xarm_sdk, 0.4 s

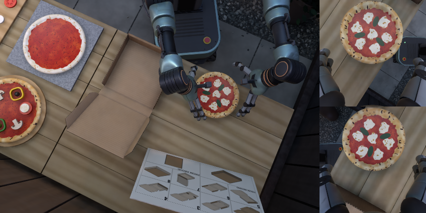R 604 -71 76, 1 45 -89, 100 0 1, 126, tips 0 -97 131, 12 96 132, -12 96 133. L 603 70 77, 0 -45 -89, -100 0 -1, 126, tips 0 97 130, 12 -95 133, -12 -95 133. Base. Camera 804 -234 1086, -16 1 -99, 9 100 0
right.set_servo_cartesian([604.0, -70.7, 76.2, 179.5, -26.8, 90.5])
right.set_gripper_position(850)
right.move_thumb(0.0, -96.9, 130.5)
right.move_index(11.5, 96.1, 132.5)
right.move_middle(-11.5, 95.7, 132.7)
left.set_servo_cartesian([603.3, 70.3, 76.9, -179.5, -26.7, -90.5])
left.set_gripper_position(850)
left.move_thumb(0.0, 96.8, 129.9)
left.move_index(11.5, -95.3, 132.9)
left.move_middle(-11.5, -95.2, 132.9)
base.move(0.0, 0.0, 0.0)

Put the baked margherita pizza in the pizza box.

right.set_servo_cartesian([613.8, -62.4, 43.4, 180.8, -24.9, 89.6])
right.move_thumb(0.0, -97.5, 130.0)
right.move_index(11.5, 97.2, 131.9)
right.move_middle(-11.5, 96.3, 132.2)
left.set_servo_cartesian([613.5, 63.0, 44.1, -180.9, -25.3, -89.8])
left.move_thumb(0.0, 97.2, 130.0)
left.move_index(11.5, -96.5, 131.7)
left.move_middle(-11.5, -96.0, 132.5)
